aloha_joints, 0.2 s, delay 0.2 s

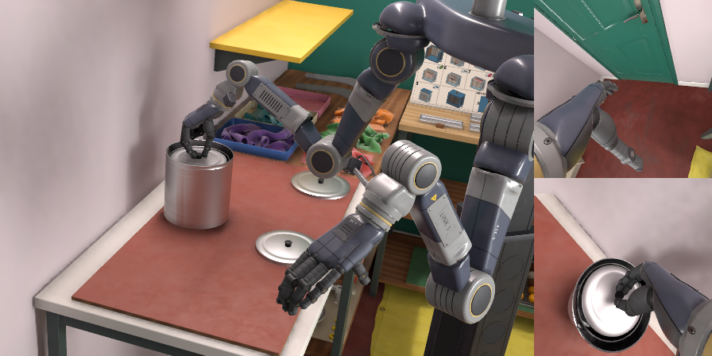R joints 45 28 2 89 14 -88 -25, 443 -507 192, -8 4 -100, 94 -33 -9, 11, tips 15 33 125, 24 60 125, 7 59 125, -10 42 56, -22 42 51. L joints 34 27 -17 118 12 -107 2, 455 301 301, 0 0 -100, -98 -19 0, 96, tips 15 29 113, 21 -123 113, 4 -123 114, -13 -124 111, -29 -119 91. Torso joints 728. Base. Camera 896 1106 910, -34 -84 -42, -94 33 9
[0.586, 0.476, -0.294, 2.068, 0.203, -1.867, 0.037, 1.00, 0.015, 0.029, 0.113, 0.021, -0.123, 0.113, 0.004, -0.123, 0.114, -0.013, -0.124, 0.111, -0.029, -0.119, 0.091, 0.791, 0.495, 0.035, 1.545, 0.246, -1.537, -0.430, 0.12, 0.015, 0.033, 0.125, 0.024, 0.060, 0.125, 0.007, 0.059, 0.125, -0.010, 0.042, 0.056, -0.022, 0.042, 0.051, 0.728, 0.000, 0.000, 0.000]

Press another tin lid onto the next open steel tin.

[0.586, 0.476, -0.294, 2.068, 0.203, -1.867, 0.037, 1.00, 0.014, 0.030, 0.113, 0.021, -0.123, 0.113, 0.004, -0.123, 0.114, -0.012, -0.123, 0.111, -0.029, -0.120, 0.089, 0.789, 0.486, 0.035, 1.542, 0.246, -1.523, -0.432, 0.00, 0.016, 0.045, 0.121, 0.023, 0.054, 0.124, 0.006, 0.053, 0.123, -0.011, 0.042, 0.056, -0.022, 0.042, 0.051, 0.728, 0.000, 0.000, 0.000]
